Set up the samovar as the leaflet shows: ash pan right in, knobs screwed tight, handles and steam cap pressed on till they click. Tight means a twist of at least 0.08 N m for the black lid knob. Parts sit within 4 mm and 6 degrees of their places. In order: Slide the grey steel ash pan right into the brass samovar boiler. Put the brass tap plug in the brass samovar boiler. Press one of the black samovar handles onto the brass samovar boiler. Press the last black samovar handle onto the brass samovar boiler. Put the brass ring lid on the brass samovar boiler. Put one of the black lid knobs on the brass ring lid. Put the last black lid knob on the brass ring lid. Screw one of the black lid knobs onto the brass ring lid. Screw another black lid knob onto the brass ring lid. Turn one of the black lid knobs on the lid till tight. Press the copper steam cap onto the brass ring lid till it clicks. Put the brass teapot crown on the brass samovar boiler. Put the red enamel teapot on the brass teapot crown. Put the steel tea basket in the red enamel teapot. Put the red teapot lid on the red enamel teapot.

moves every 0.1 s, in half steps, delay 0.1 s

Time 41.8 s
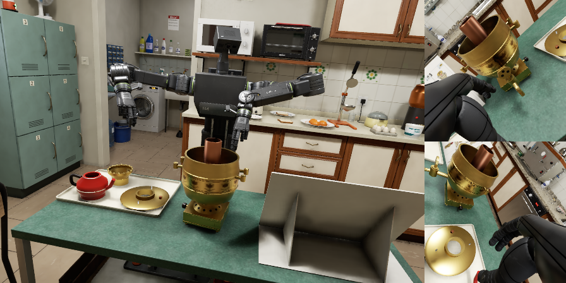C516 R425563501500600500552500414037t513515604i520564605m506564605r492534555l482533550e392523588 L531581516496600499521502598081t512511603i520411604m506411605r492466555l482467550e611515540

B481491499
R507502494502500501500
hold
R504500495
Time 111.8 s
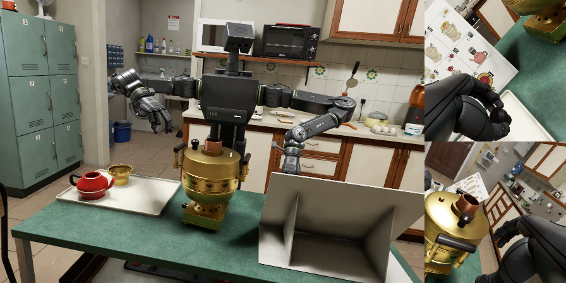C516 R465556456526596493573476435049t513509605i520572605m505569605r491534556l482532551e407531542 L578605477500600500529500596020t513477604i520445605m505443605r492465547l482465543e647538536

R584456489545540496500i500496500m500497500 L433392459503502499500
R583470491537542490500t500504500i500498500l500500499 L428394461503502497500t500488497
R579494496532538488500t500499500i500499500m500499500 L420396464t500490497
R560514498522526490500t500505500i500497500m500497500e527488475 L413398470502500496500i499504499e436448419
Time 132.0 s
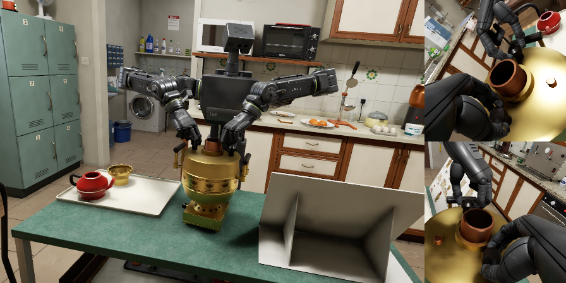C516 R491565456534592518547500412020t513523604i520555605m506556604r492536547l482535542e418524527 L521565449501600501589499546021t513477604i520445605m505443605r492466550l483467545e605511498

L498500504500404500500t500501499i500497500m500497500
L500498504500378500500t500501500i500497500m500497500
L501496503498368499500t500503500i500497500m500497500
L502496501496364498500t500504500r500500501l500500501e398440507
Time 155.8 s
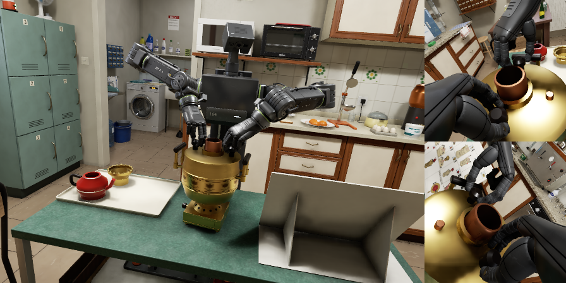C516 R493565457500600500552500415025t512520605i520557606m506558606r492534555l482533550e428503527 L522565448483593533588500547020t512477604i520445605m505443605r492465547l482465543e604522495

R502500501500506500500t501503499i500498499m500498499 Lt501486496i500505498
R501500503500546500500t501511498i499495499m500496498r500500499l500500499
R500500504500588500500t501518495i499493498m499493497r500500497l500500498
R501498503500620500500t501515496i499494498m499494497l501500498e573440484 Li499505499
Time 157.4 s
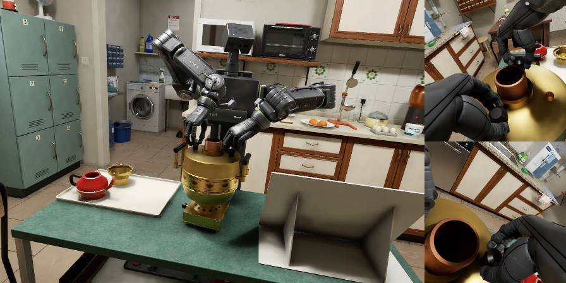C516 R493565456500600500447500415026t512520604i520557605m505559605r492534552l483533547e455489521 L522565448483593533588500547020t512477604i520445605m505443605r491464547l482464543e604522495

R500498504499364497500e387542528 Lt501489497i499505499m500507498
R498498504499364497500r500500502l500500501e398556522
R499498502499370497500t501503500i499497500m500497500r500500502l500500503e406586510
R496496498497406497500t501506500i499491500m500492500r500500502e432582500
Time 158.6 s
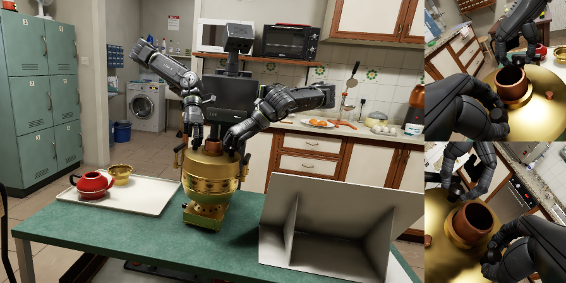C516 R493565457500600501509501400021t513524604i520556604m506558604r492534552l483533547e432498526 L522565448483593533588500547020t513477604i520446605m505443606r491464547l482464543e604522495

R500498500497638501500t501514496i499492498m499490497r500500498l500500498e618472461
R499498502499638502500r500500498e625486462
R498498504501634503500m500490497r500500498l500500498e640482471 Lt501486496m500508497
R500498504500600504500e615486483 Lt501484495i499507498m500509497
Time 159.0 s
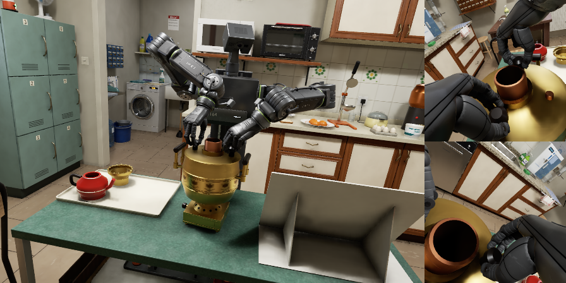C516 R493565456501600500440501420020t513524604i520555605m505557604r492533550l482533545e451492520 L522565448483593533588500547020t513477604i520445605m505443606r491464547l482464543e604522495

R500496504498554504500e570492494 Lt501483495i498508498
Rt500515495r500501499l500501499e528500497 L499498502
Lt501484495m500510496
hold
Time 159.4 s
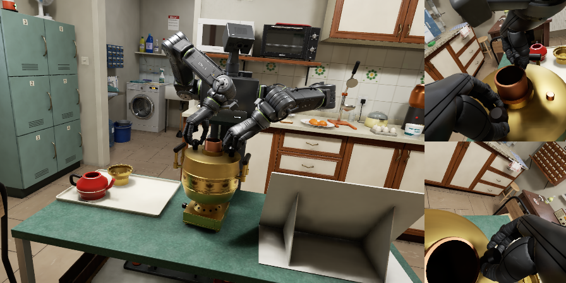C516 R493565456500600500412500453019t513524604i520554604m505557605r492534548l482534544e465490519 L522565448483593533588500547020t512477604i520445605m505443606r491464547l482464543e604522495

Rt500511497i499495499m500493498
Rt500504499i500498499m500497499
R499498502500494500500t500499500i500501500m500501500
R499498502500460500500t500499500i500501500
R501498503500416500500t500499500i500502500m500502500
R498498504501382498500t500498500i500502500m500502500e389504523 Lt501488497i499506498m500507498
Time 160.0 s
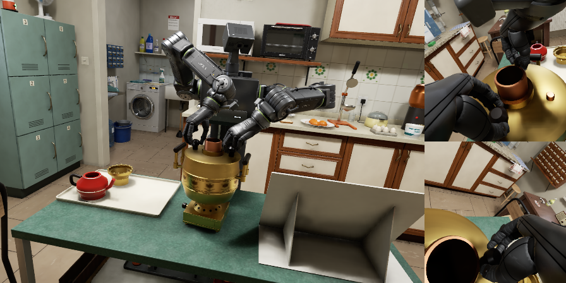C516 R493565456500600500415500447023t513522604i520556605m505559605r492534548l482534543e464489519 L522565448483593533588500547020t512477604i520445605m505443605r491464547l482464543e604522495

R498500505501368498500t500495500i500505500m500504500r500500501l500500501 Li499507498m500508498
R498500505499366497500t499494500i500505500r500500503l500499503 Lt502486496m500509497
R500498504499366497500e386540530 Lt502489497i499506498m500508497
R500498504499364497500i500503501m501501500l501498503e399552525 Lm500507497
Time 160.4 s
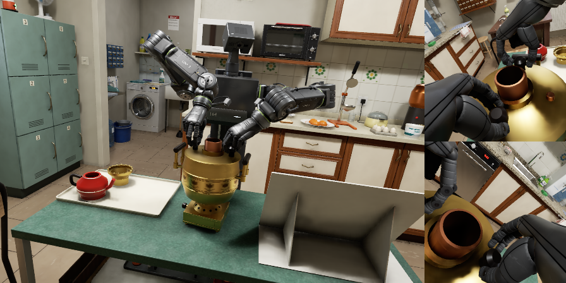C516 R493565456500600501473501404031t513518604i520560605m505562605r492534549l482534545e445491524 L522565448483593533588500547020t512477604i520445605m506443606r491464547l482464543e604522495

R499498502499368497500t500502500i500500501m501499500r499500505l500500504e406582510
R497498501496400498500t500507500i500494500m501493500e428584500
R496498500497444497500t500506500i500494500m500494500e458562496
R497500501t500506499i500497499m500497499e486528498
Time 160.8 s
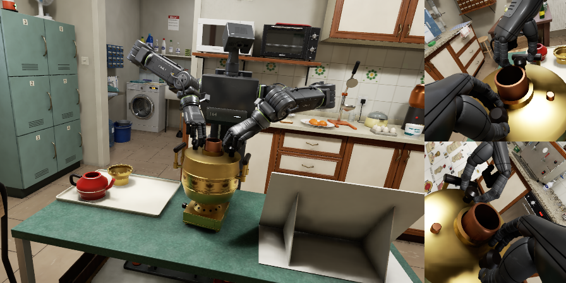C516 R493565457499600501547501412030t513518604i520561605m506561605r492534554l482533549e428502527 L522565448483593533588500547020t513477604i520445605m506443605r491464547l482464543e604522495

R502500501501500498500t501511497i499497499m499497498r500500498l501500498
R504500502500538500500t501512497i499497499
R502500501500580500500m500497499
R502498501500614500500t501512497i500496499m500496499r500500498l500500498
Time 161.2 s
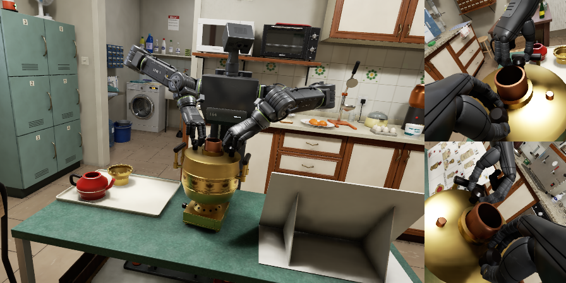C516 R492565457500600501550500414022t513523604i519556604m505557604r491534554l482533548e427504527 L522565448483593533588500547020t513478604i520446605m506443605r491464547l482464543e604522495

R504498500499630502500t502513497i500495499m500495499r500500498e591446473
R503498499497636501500m500494498r500500498l500500498e608458465
R502498501497638503500t502515496i499492499m500492498r500500498l500500498e616472460
R501498503497638503500i499492498m500491497r500500498e623486461
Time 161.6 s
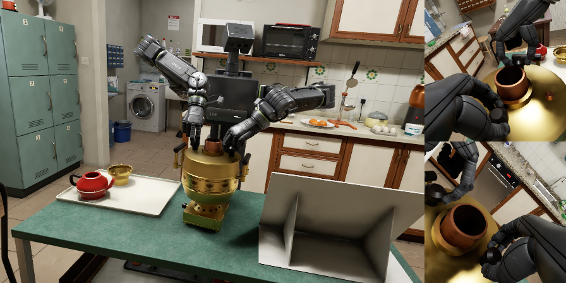C516 R493565456501600501480502402020t512524604i520556605m505558604r491534552l482533546e441494524 L522565448483593533588500547020t513478604i520446605m506444605r491464547l482464543e604522495

R503498503499636502500t502514496i499493498m500492498e640482471
R502498505499604502500t501506498i499497499m500497499e619484483
R500496504499556502500t500499500i500501500m500501500r500500501l500500501e574488496
R498496504499486502500i500501500m500501500
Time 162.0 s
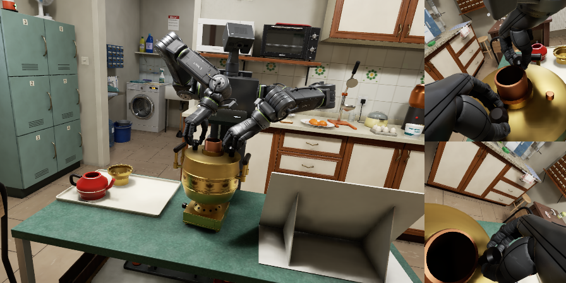C516 R493565456501600500417501445020t513524604i520556605m505558605r492534550l482533545e462490519 L522565448483593533588500547020t513478604i520446605m506444605r491464547l482464543e604522495

R498498504499426502500t500498500i500501500m500501500e439496514 Lt501487496m499507498
R498498504500386500500t500498500i500502500m500502500e394506521 Lt501485496i499507498
R498500504500370500500t500496500i500504500m500504500e368528522 Lt501488497i499505499m500506499
R499500502499366497500t500496500e364546525 Lm500506498
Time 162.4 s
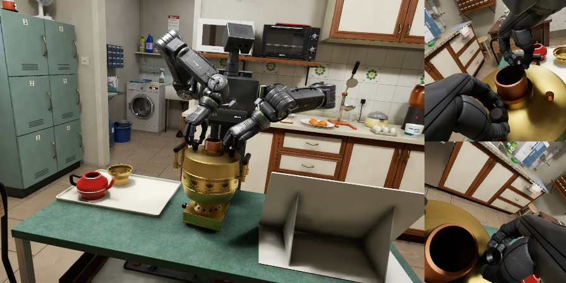C516 R493565456500600501436500423025t513522604i520558605m505560605r492534551l482533546e456489521 L522565448483593533588500547020t513477604i520445605m505443605r491464547l482464543e604522495

R497498501499366497500t500496500i500503500m500501500r500500502l500500501 Lt501489497m500507498
R497498501499368497500t500497500r500500503
R499498502498370499500t500500501i499500500m500500501r500500504l501499504
R499496502497396497500t500504500i500494500m500495500
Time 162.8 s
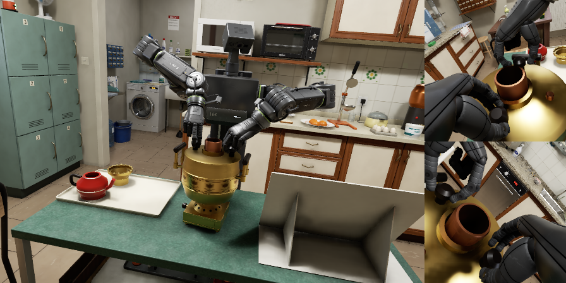C516 R493565457499600501511501401032t512518604i520562605m505562605r492534552l482533547e435497525 L522565448483593533588500547020t513477604i520445605m505443605r491464547l482464543e604522495

R498498499497438497500i500490500m500490500e469540501
Rt500505500i500496500m500495500
Rt500499500i500495500m500495500
R503498503500530500500t500503499i500499499m500499499
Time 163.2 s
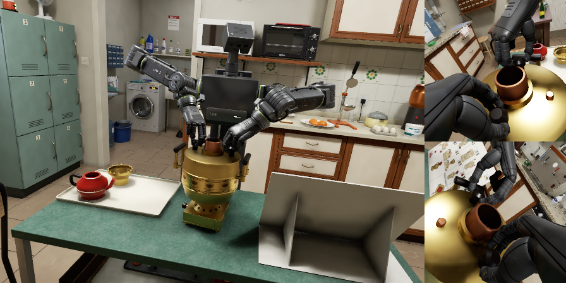C516 R492565456500600500555500417023t513520604i520555605m505556605r492534555l482532550e427504527 L522565448483593533588500547020t513477604i520445605m505444605r491464547l482464543e604522495

R503500503500572500500t501509498i499496499m500496498r500500498l500501499
R502500505500610500500t501515496i499495498m500494497l500500498
R501498503500628500500t502517496i499494498m500492497r500500497l501500498e588442480
R499498502497636501500t502515496i499493498m500491497l501500498e605454470
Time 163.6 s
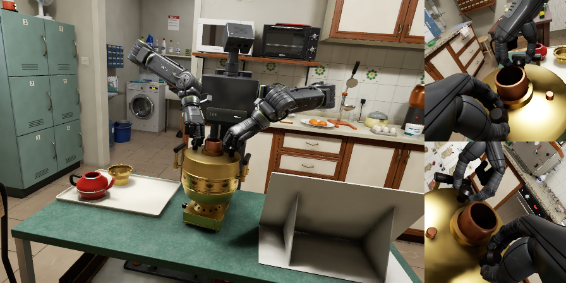C516 R493565456500600501533501406021t513522604i520553605m505556605r492534554l482533549e432498526 L522565448483593533588500547020t513477604i520445605m505444605r491464547l482464543e604522495

R498498499497638501500m499489496r500500498l501500498e615468464
R499498502499638502500i499493498r500500498l500500498e617488458
R499498502499636502500r500500498l500500498e630492464 Lt501487497i499506498
R500498504501610503500t500508498i499497499m500495498r500500499l500500499e617492478 Lt501486496i499507498m500507497
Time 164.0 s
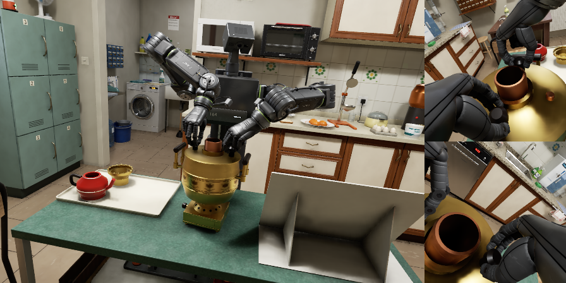C516 R493565456501600500445501416019t514523604i520553605m505556605r492534551l483533547e450492521 L522565448483593533588500547020t513477604i520445605m505443606r491464547l482464543e604522495

R502498505498566504500t499500500i500501500m501501500r500500501l500500501 Lt501484495m500508497
R502498505499502502500t500499500m501501500 Lt501483495i499508497m500509497
R500498504499438502500t500498500i500501500m500501500
R500500504500392500500t500497500i500502500m500501500e403502520
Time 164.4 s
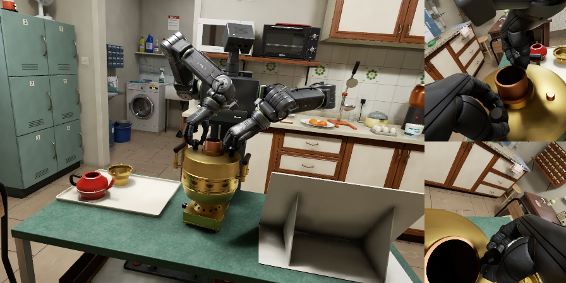C516 R493565456500600500414500449022t513522604i520554605m505558605r492533551l482533547e464490519 L522565448483593533588500547020t512477604i520445605m505443605r491464547l482464543e604522495

R500498504500372500500t500497500i500503500m500502500 Lt501487496i499507498m500508497
R498500504500366500500t499495500i500507500m500505500r500500502l500500501 Lt501490498i499506499m500507498
R498498504501364498500e383536531
R498498504501366498500i500505500l500500502e394548527
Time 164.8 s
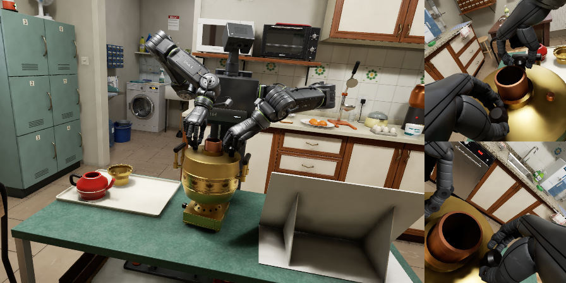C516 R493565456500600500467500406028t513519604i520558605m505560605r492533552l482533547e446491523 L522565448483593533588500547020t512477604i520445605m505443605r491464547l482464543e604522495

R498496504499368497500r500500502e409564518 Lt502489497
R497496501497390497500t500505501i500495501m500494500l500500502e425576506
R498498499497428497500t500510501i500490501m500489500
R498498499t500505500i500499500m500498500
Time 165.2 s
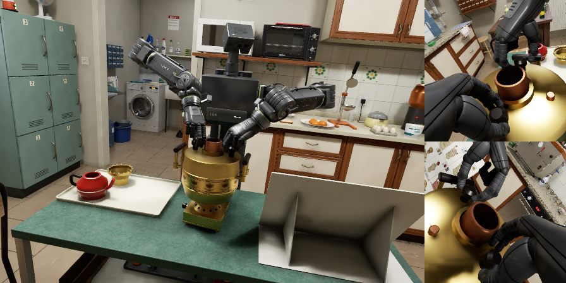C516 R493565457499600501543501410033t513517604i520562605m505562605r492533555l482533549e430500527 L522565448483593533588500547020t512477604i520445605m505443606r491464547l482464543e604522495

R501498503499492497500t500510497i499497498m500497498r500501498l500501499
R501498503500522500500t501516495i499496498m500496497r500500497l501500498
R501500503500564500500t501517495m500494498l501500498
R501498503500602500500i500494499m500492498r500500498l501500498
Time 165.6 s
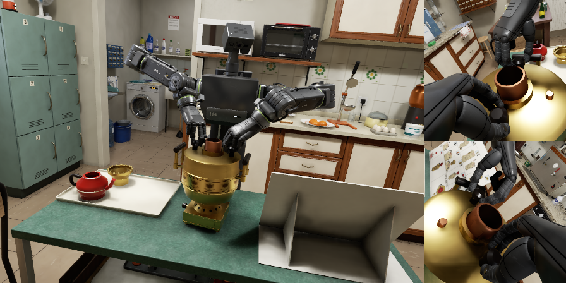C516 R492565457500600500555500416022t513522604i519556604m505557605r492534554l482533549e427503527 L522565448483593533588500547020t513478604i520446605m505444606r491464547l482464543e604522495

R501498503500626500500t501515496r500500498l500500498e588438480
R502498501497636501500i499493499m500490497r500500498l500500498e605450470
R500498500497638501500r500500498l500500498e617464465
R500498500498638504500t502515495i499493498r500500498e619486459
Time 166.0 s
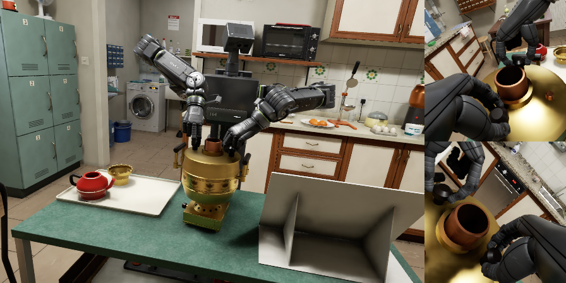C516 R493565457501600501489501401019t513525604i520555605m506558605r492534551l483533546e440493525 L522565448483593533588500547020t513478604i520446605m505444606r491464547l482464543e604522495

R499500502499638502500e626494462
R499498502499620502500i499494498r500501498l500501498e619500470 Lt501487497i499506498
R500498504499578502500 Lt500488497m500506498
R500498504499536502500 Lt500487497
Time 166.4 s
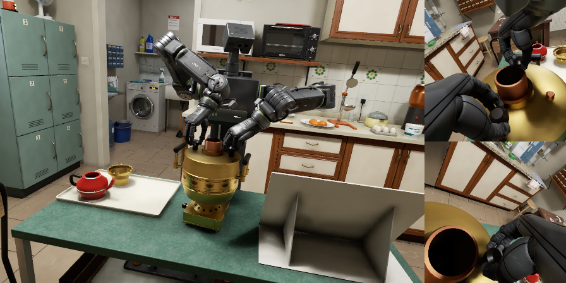C516 R493565456501600500426501433019t514524604i520554605m506557605r492533549l482533545e460491519 L522565448483593533588500547020t513478604i520446605m505444606r491464547l482464543e604522495

Lt501486496i498507498m500507498
Rt501513496i499495498m499491497r499501499l500501499
Rt500509498i499497499m499493498 Lt501489497i499506498m499506498
Rt500506499i499498500m500495499
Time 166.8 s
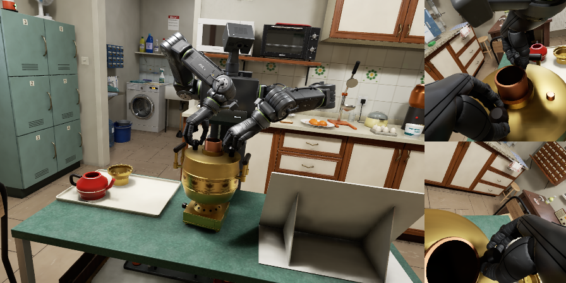C516 R493565456500600500412500453019t514525604i520555605m506557605r492535548l482534543e464491518 L522565448483593533588500547020t513477604i520445605m506443606r491464547l482464543e604522495

R499498502500498500500t500501500i500499500m501499500r501499501l500499501
R499498502500480500500t500499500i501500500m501501500
R499500502500438500500i500501500m500501500
R499500502500398500500t500498500i500502500m500502500e410502521
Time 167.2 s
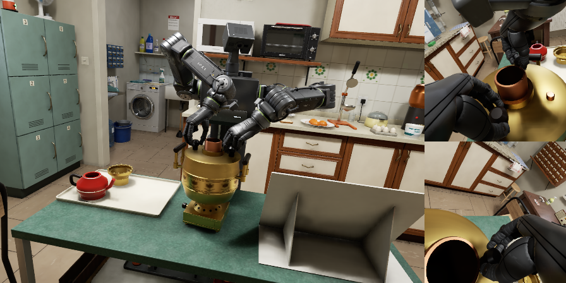C516 R493565456500600500413500450022t514523604i520555605m506558606r492534548l482534543e464491518 L522565448483593533588500547020t512477604i520445605m505443606r491464547l482464543e604522495

R498498504500374500500t500498500i500503500m500502500e383512526 Lt501488497m500507498
R498496504498368499500t499494500i500506500m500505500r500500501l500500501e375524529 Lt502487496i498508497m500508497
R498498504499366497500t499494500m500503500l500499503e383534531 Li498507498
R498498504501364498500t498494500r499500504e393546529 Lt502489497i499506498m500507498
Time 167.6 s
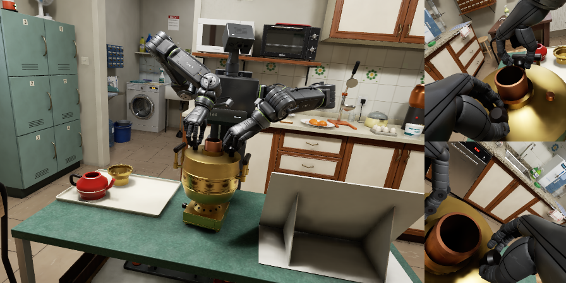C516 R493565456500600501454500411026t514521604i520558605m506561606r492534548l482534544e447491523 L522565448483593533588500547020t512477604i520445605m505443606r491464547l482464543e604522495

R498498504499364497500t499497500i500502500e405562521 Lt502488497
R497498501497382497500t499506500i500496500m500495500r499500506l501500504e422576509 Lt502486496i499507498m500507498
R498498499497422497500t500508500i500490500m500489500r500500504e450564499 Lt501489497i499506498m500506498
Rt500508500m499494500
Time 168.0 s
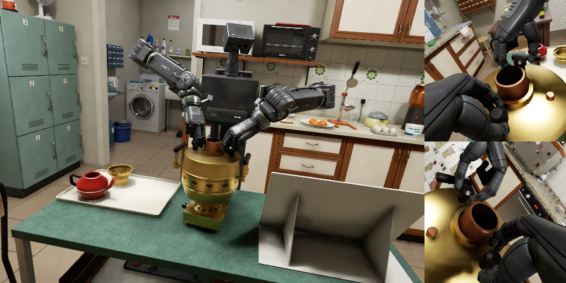C516 R493565457499600501541501409034t513516605i520562605m506562606r492534553l482533547e430500527 L522565448483593533588500547020t512477604i520445605m505443606r491464547l482464543e604523495

R501500503t500499500i500495500m499494499l500500501
R502500505500516500500t500504499i499500500m500498499
R502500505500558500500t501511497i499499499m500494498r500500499l500500499
R502498505500598500500t501514496i499497498m500493497r500500497l500500498
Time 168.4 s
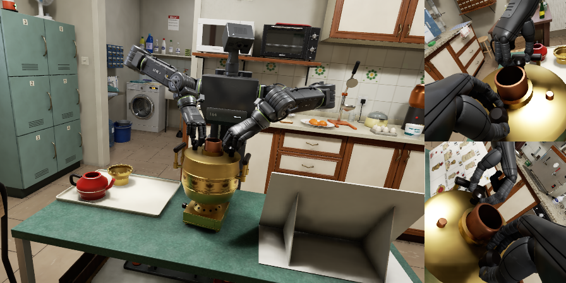C516 R493565456500600500553500415023t513519605i520554605m505556606r492534555l482533550e427504527 L522565448483593533588500547020t512477604i520445605m505443605r491464547l482464543e604522495

R501496503500624500500t501513497i499495499m500491497l501500498e582438482
R500496500497634501500t501513496i499494498m499490496l501500498e600448472
R500496500497638501500t501515496i499493498m499489496r500500498l501500498e612464465
R499496502497638503500r500500498l500500498e616482460
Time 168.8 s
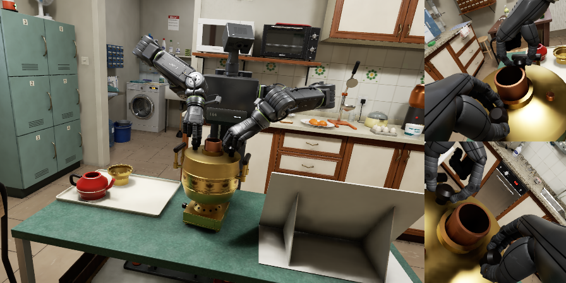C516 R493565457501600501491501400020t513523604i519553605m506556606r492534553l483533548e439494525 L522565448483593533588500547020t512477604i520445605m505443605r491464547l482464543e604522495

R498498504499638502500r500500498l500500498e628488463 Lt502487497m501507498
R500498504501624503500t500510498i500496499m500493498l500500499e626490473 Lt502485496i498508498m500508497
R500496504499580502500t500502500i500499500m500499500r500500501l500500501e590494485 Lt502484495m500509497
R503496503499522502500t500499500i500501500m500501500e537494497 Lt502486496m500508497
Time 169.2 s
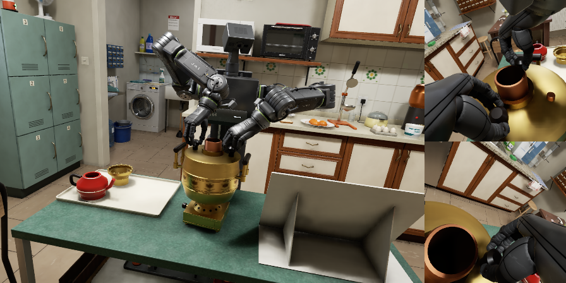C516 R493565456501600500421501439019t514523604i520553605m505555605r492534551l483533546e459491519 L522565448483593533588500547020t512477604i520445605m505443606r491464547l482464543e604522495

R500498504499454502500t500498500i499501500m500501500e475490513 Lt502485495i499509497m500509496
R498498504499404502500t500498500i499502500m500501500e418500518 Lt502484495
R498498504500376500500t500497500i500503500m500502500e382514524
R498498504500366500500t500494500i500507500m500506499r500500501l500500501e374524527 Lm500510497
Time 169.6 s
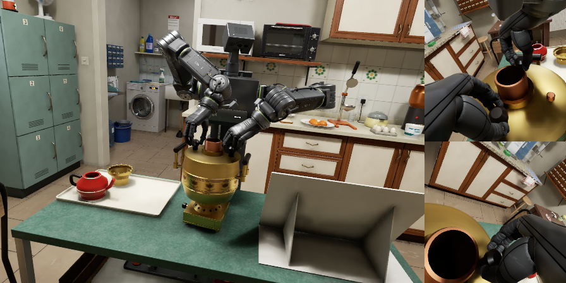C516 R493565456500600500428500430024t513521604i519555605m505558606r492534552l482533547e458489520 L522565448483593533588500547020t512476604i520445605m505443605r491464547l482464543e604522495

R500498504501364498500t500495500m500505499r500500502e381534530 Lt502486496m500509497
R500498504499364497500i500505500l500500501e393544529 Lt502490497i498506498m500507498
R498498504499366497500r500500502l500500501
R497496501497378497500t499506500i501497500m501496500r500500502l500500502
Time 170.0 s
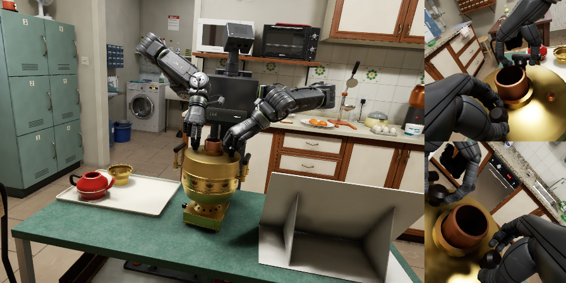C516 R493565457499600501502501400034t513516604i519561605m505563605r492534553l482533548e438494525 L522565448483593533588500547020t512477604i520445605m505443605r491464547l482464543e604522495

R498496499497418497500t499507500i501491500m501490500
R498496499497458497500i500495500m500494500
R502498501498488499500t500505499i499500500m500499499
R504498502500514500500t501511497i499500499m499499498r500500498l500500498
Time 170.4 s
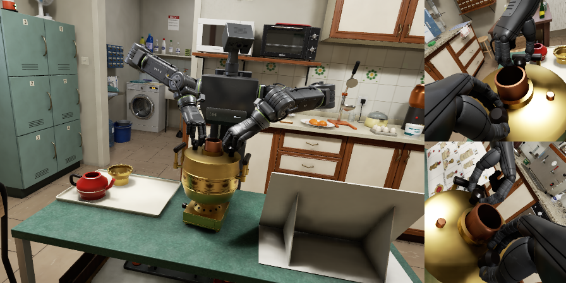C516 R492565457500600500555500416024t513520605i520556605m506556605r492534555l482533550e427503527 L522565448483593533588500547020t513477604i519445605m505444605r491464547l482464543e604522495

R504500502500556500500l501500498
R503500503500596500500m500498499r500500497
R503498503500622500500t501509498i500498500m500497499l501500498
R502498501499634502500t501510498i500497500m500495499r500500498
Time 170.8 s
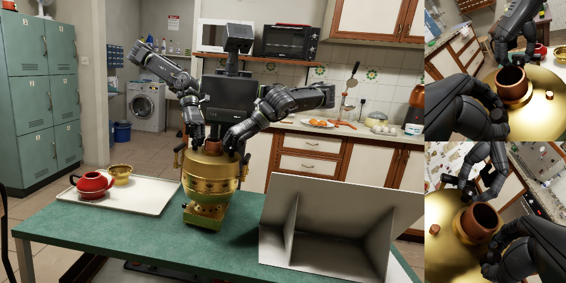C516 R493565457500600501531501405021t513524603i519557604m505558604r492534553l483533548e431498527 L522565448483593533588500547020t513478604i519446604m505444605r491464547l482464543e604522495

R500498500497638501500t501510497i500495499m500493498r500500498l500500498
R500498500497638501500t501511497m500492498r500500498l500500498e616484460
R499498502499638502500t501514496i499492498m500490497r500500498e625492462
R498498504499626502500t500510497i499495499m500493498e630490473
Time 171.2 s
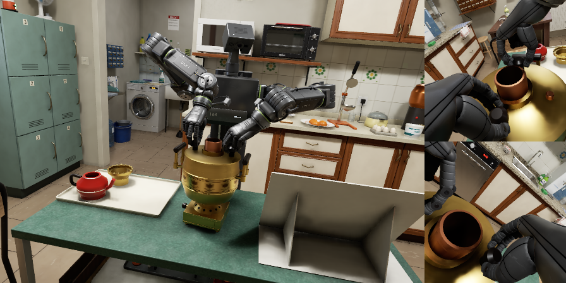C516 R493565456501600500453501412020t513525604i520556604m505558604r492533551l483533546e448492522 L522565448483593533588500547020t513478604i519445605m505444605r491464547l482464543e604522495

R500498504498584504500t500503500i500499500m500498500r500500501l500500501e597492484
R500498504498530504500t500499500i500501500m500501500e545492498 Lt501486496i499507498
R498498504499460502500t500499500i500502500m500502500e480488511 Lt501485496i499508498m500507498
R498498505500408500500t500498500i500503500m500502500e419498519 Lt501483495m500509497
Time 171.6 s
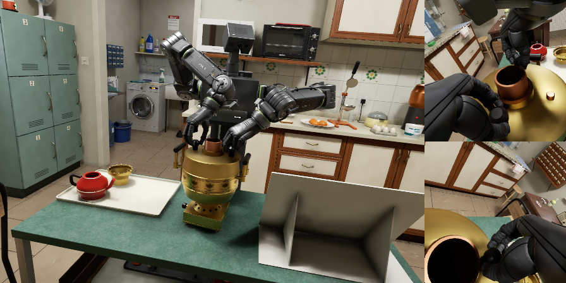C516 R493565456500600500413500450021t513524604i520557605m505559605r492533551l482533546e464490519 L522565448483593533588500547020t513477604i519445605m505444605r491464547l482464543e604522495

R498496505500376500500t500498500i500503500m500503500e384510525 Lt501486497m500507498
R498496504500366500500t499497500i500503500m500503500e371522528 Lt501490498i499507498m500507498
R498498504500364500500t499497500m500502500e379532529
R499498502499364497500m500499500e389544527 Lt501489497i499506498
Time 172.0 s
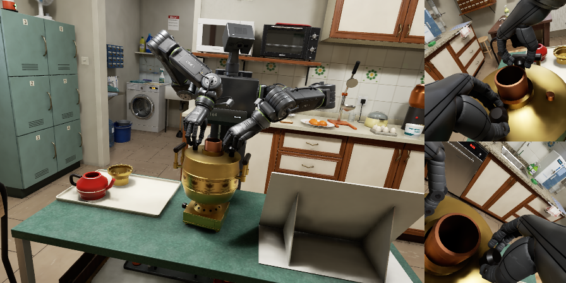C516 R493565457500600501459500409027t514522604i520560605m505562605r492533551l482533546e448490523 L522565448483593533588500547020t512477604i520445605m505443606r491464547l482464543e604522495

R498498504499366497500t500498500m500499500r500500501l500500501 Lm500506498
R499498502497376497500t500502501i500499501m500498501r500500504l500500504
R497498501497412497500t500504501i500493501m500493501
R498498499497454497500i500496500m500495500
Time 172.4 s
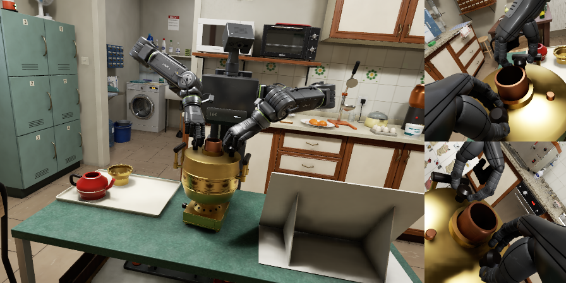C516 R493565457499600501537501407030t513519604i520561605m505562605r492533553l482533547e431498527 L522565448483593533588500547020t512477604i520445605m505443606r491464547l482464543e604522495

Rt499500500i500494500m500494500
R501500503500506500500t499504499i500498499m500498499
R501500503500546500500t500511497i500496499m500496498r500501499l500500499
R501500503500588500500t501515495i499495498m500494497r500500497l500500498
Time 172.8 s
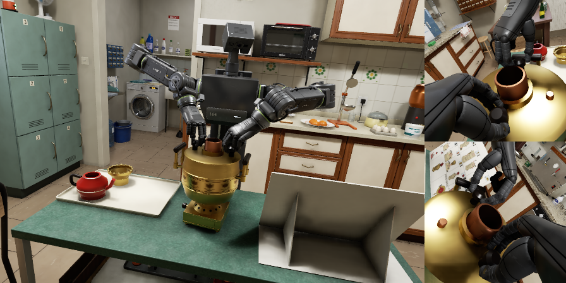C516 R493565456500600500554500416022t513521605i520554605m505556606r492533555l482533550e427503527 L522565448483593533588500547020t513477604i520445605m505444605r491464547l482464543e604522495

R501498503500618500500t501514496
R502498501499632502500t502514496i499494498m499492497l501500498
R500498500499636502500t502515496i499493498m499491497r500500498l501501498
R499498502497638503500t502516495i499492498m499490497r500500498e616480462
